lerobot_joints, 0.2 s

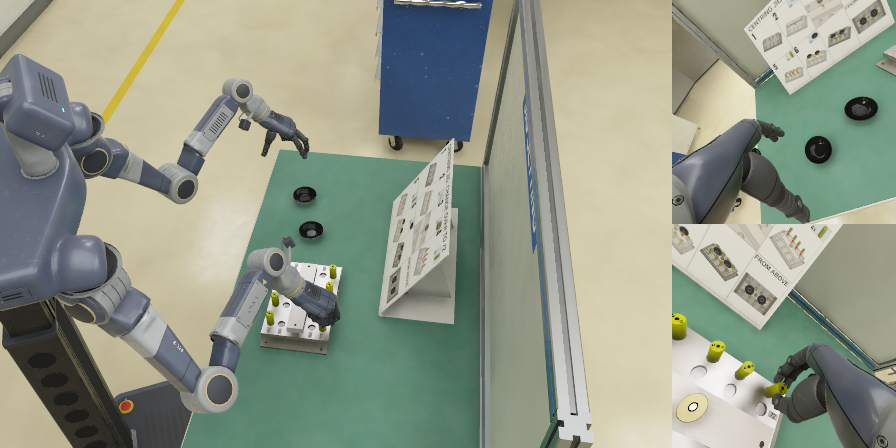R joints 36 43 -80 94 7 -89 73, 525 -150 74, 0 0 -100, 90 -44 0, 12, tips 15 32 124, 24 59 126, 7 59 126, -10 40 62, -21 39 56. L joints 26 45 7 71 23 -91 -47, 580 390 151, 0 0 -100, -94 34 0, 96, tips 15 12 123, 23 -106 124, 6 -106 125, -10 -40 66, -21 -39 60. Torso joints 669. Base. Camera 292 -1068 1394, 20 66 -72, 95 -31 -2
{"right_j1.pos": 35.8, "right_j2.pos": 43.5, "right_j3.pos": -80.2, "right_j4.pos": 93.6, "right_j5.pos": 7.5, "right_j6.pos": -89.2, "right_j7.pos": 72.9, "right_grip.pos": 12, "right_thumb_x.pos": 14.9, "right_thumb_y.pos": 31.8, "right_thumb_z.pos": 124.1, "right_index_x.pos": 24.3, "right_index_y.pos": 58.8, "right_index_z.pos": 125.6, "right_middle_x.pos": 6.7, "right_middle_y.pos": 58.6, "right_middle_z.pos": 125.7, "right_ring_x.pos": -9.7, "right_ring_y.pos": 40.1, "right_ring_z.pos": 61.7, "right_little_x.pos": -20.6, "right_little_y.pos": 39.0, "right_little_z.pos": 55.5, "left_j1.pos": 26.0, "left_j2.pos": 44.9, "left_j3.pos": 7.5, "left_j4.pos": 71.1, "left_j5.pos": 23.2, "left_j6.pos": -91.1, "left_j7.pos": -46.7, "left_grip.pos": 100, "left_thumb_x.pos": 15.1, "left_thumb_y.pos": 12.3, "left_thumb_z.pos": 123.0, "left_index_x.pos": 23.2, "left_index_y.pos": -105.6, "left_index_z.pos": 124.3, "left_middle_x.pos": 6.0, "left_middle_y.pos": -106.2, "left_middle_z.pos": 125.3, "left_ring_x.pos": -9.7, "left_ring_y.pos": -39.7, "left_ring_z.pos": 66.5, "left_little_x.pos": -21.0, "left_little_y.pos": -38.9, "left_little_z.pos": 60.1, "t1.pos": 668.9, "forward.pos": 0.0, "left.pos": 0.0, "turn_left.pos": 0.0}

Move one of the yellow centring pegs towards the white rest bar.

{"right_j1.pos": 35.5, "right_j2.pos": 43.7, "right_j3.pos": -79.7, "right_j4.pos": 94.9, "right_j5.pos": 7.7, "right_j6.pos": -90.8, "right_j7.pos": 72.9, "right_grip.pos": 0, "right_thumb_x.pos": 15.8, "right_thumb_y.pos": 38.8, "right_thumb_z.pos": 121.7, "right_index_x.pos": 23.2, "right_index_y.pos": 55.3, "right_index_z.pos": 124.2, "right_middle_x.pos": 6.5, "right_middle_y.pos": 55.3, "right_middle_z.pos": 124.1, "right_ring_x.pos": -9.8, "right_ring_y.pos": 40.1, "right_ring_z.pos": 59.2, "right_little_x.pos": -20.6, "right_little_y.pos": 38.8, "right_little_z.pos": 54.1, "left_j1.pos": 26.0, "left_j2.pos": 44.8, "left_j3.pos": 7.5, "left_j4.pos": 71.1, "left_j5.pos": 23.2, "left_j6.pos": -91.1, "left_j7.pos": -46.7, "left_grip.pos": 100, "left_thumb_x.pos": 15.0, "left_thumb_y.pos": 12.0, "left_thumb_z.pos": 123.1, "left_index_x.pos": 22.6, "left_index_y.pos": -105.7, "left_index_z.pos": 124.2, "left_middle_x.pos": 5.5, "left_middle_y.pos": -106.2, "left_middle_z.pos": 125.3, "left_ring_x.pos": -9.8, "left_ring_y.pos": -39.8, "left_ring_z.pos": 66.2, "left_little_x.pos": -21.4, "left_little_y.pos": -39.1, "left_little_z.pos": 60.7, "t1.pos": 668.9, "forward.pos": 0.1, "left.pos": 0.0, "turn_left.pos": 0.0}
